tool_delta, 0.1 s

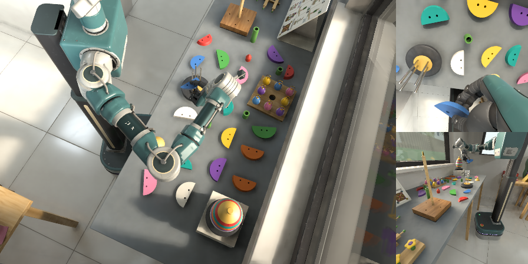R 16 1009 601, -66 36 66, 10 92 -39, 9, tips 17 35 124, 24 59 125, 6 58 125, -10 43 56, -22 42 51. Base. Camera 2061, 3 93 38, 100 -4 0

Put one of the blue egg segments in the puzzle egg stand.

R533487514512490490491t501516495i499492497m499493497r500500500l500500500 B500500500
